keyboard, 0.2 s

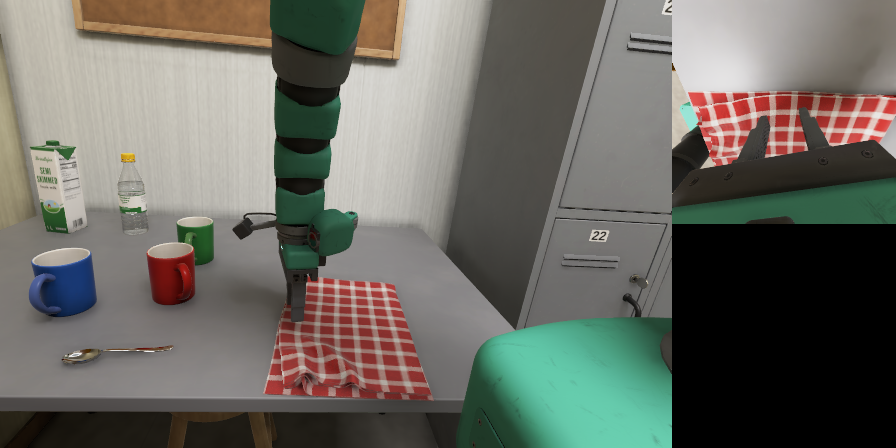R -45 315 514, 0 100 1, -26 -1 97, 42. Camera 362, 2 31 95, 100 -8 0

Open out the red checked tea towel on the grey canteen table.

> a2 f2 w6 e8
